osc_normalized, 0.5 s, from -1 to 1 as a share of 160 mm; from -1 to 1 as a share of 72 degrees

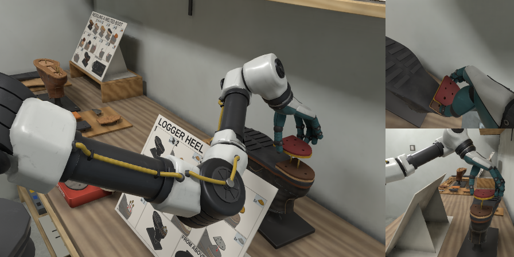R 450 -653 248, -10 -10 -99, 60 -80 2, 65, tips 13 9 125, 21 89 127, 3 89 125, -13 103 121, -28 104 102. Base. Camera -337 -443 658, 90 4 -44, 7 -100 4

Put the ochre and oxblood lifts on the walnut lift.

[-0.131, -0.062, -0.080, 0.000, 0.000, 0.000, -0.05, 0.000, 0.000, 0.000, 0.000, 0.000, 0.000, 0.000, 0.000, 0.000, 0.000, 0.000, 0.000, 0.000, 0.000, 0.000, 0.000, 0.000, 0.000]
